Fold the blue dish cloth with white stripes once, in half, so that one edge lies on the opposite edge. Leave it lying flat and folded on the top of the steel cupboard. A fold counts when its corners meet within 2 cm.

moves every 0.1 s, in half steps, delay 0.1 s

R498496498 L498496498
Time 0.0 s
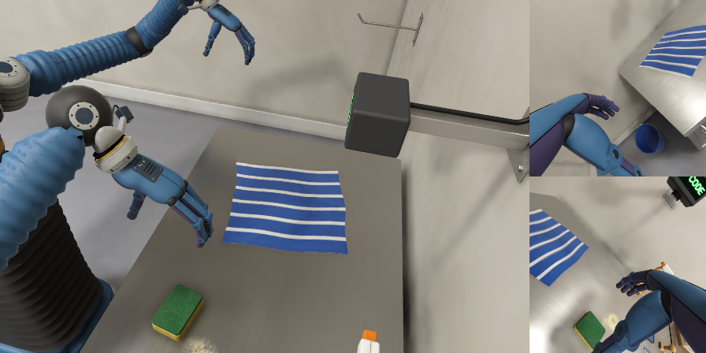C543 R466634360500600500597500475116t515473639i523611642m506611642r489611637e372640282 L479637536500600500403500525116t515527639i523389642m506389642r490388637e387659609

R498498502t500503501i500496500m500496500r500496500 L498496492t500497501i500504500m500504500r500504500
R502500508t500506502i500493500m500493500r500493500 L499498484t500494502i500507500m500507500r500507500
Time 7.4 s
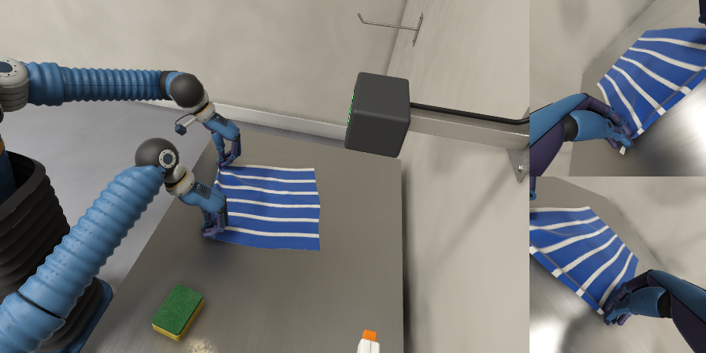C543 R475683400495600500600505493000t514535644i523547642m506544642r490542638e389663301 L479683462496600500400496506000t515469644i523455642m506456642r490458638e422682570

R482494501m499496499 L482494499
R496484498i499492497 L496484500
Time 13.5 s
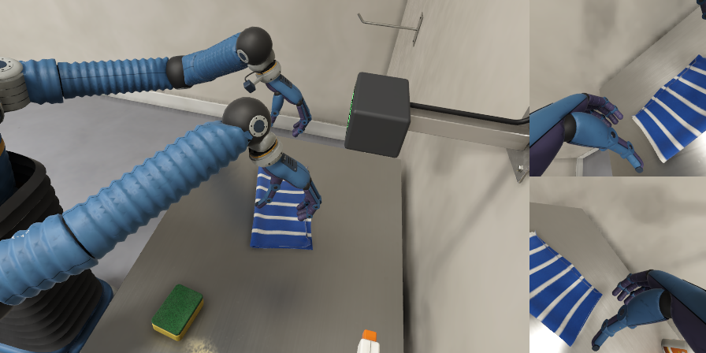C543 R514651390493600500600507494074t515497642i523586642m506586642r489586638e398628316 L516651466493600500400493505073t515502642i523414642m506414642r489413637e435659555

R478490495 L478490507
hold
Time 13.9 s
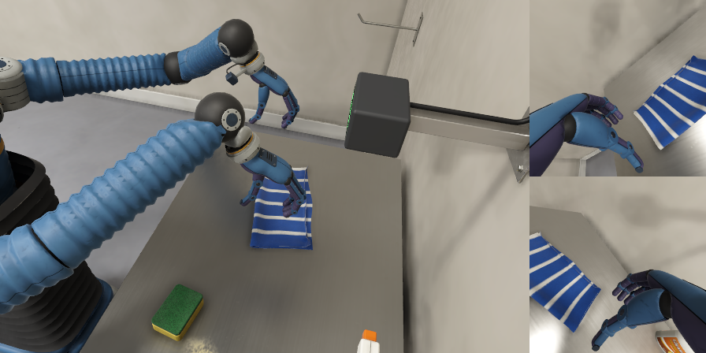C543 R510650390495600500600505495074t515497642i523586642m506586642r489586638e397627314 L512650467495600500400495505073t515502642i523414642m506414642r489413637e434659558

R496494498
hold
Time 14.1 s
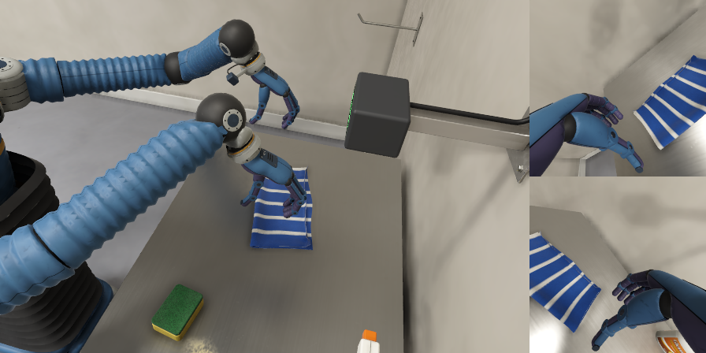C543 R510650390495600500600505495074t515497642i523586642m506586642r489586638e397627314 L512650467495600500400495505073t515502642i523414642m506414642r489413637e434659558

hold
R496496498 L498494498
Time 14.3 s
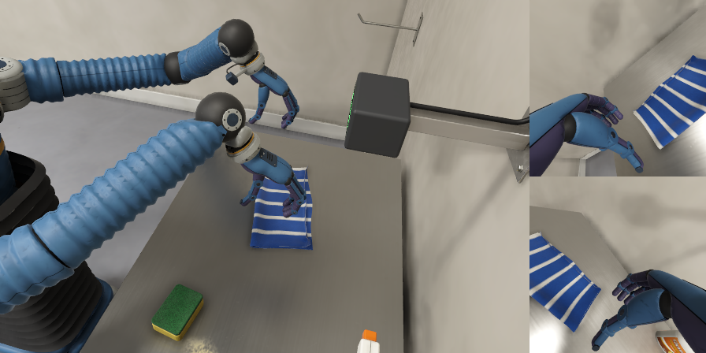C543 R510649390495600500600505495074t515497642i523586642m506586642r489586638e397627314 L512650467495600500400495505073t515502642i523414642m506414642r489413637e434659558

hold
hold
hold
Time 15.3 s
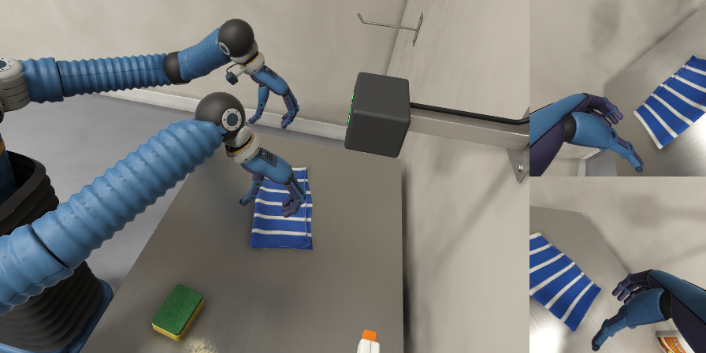C543 R510649390495600500600505495074t515497642i523586642m506586642r489586638e397627313 L512649467495600500400495505073t515502642i523414642m506414642r489413637e434658558

done
